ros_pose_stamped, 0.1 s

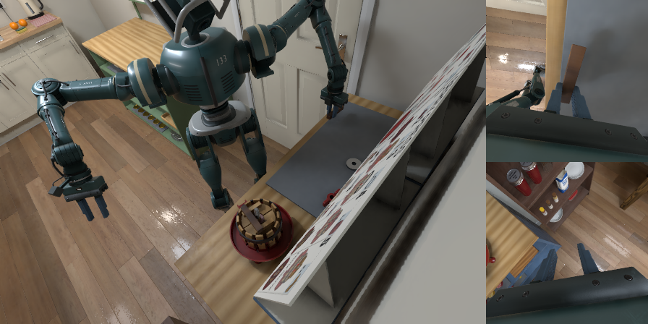R 407 -469 1060, 49 -6 -87, -13 -99 0, 40. L 117 505 883, 0 0 -100, 91 41 0, 19. Base. Camera 924 -15 1701, -64 5 -76, 26 95 -16
right_pose: {position: {x: 0.4072, y: -0.4693, z: 1.0595}, orientation: {x: 0.964, y: -0.063, z: 0.258, w: 0.015}}
right_gripper: {position: 0.0401}
left_pose: {position: {x: 0.1167, y: 0.5048, z: 0.8826}, orientation: {x: -0.544, y: -0.839, z: -0.001, w: 0.000}}
left_gripper: {position: 0.0189}
base: {forward: 0.0000, left: 0.0000, turn_left: 0.000}

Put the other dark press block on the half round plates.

right_pose: {position: {x: 0.4073, y: -0.4692, z: 1.0595}, orientation: {x: 0.964, y: -0.063, z: 0.257, w: 0.015}}
left_pose: {position: {x: 0.1379, y: 0.4968, z: 0.9016}, orientation: {x: -0.565, y: -0.825, z: -0.001, w: 0.000}}
left_gripper: {position: 0.0000}
base: {forward: -0.0001, left: 0.0002, turn_left: 0.000}
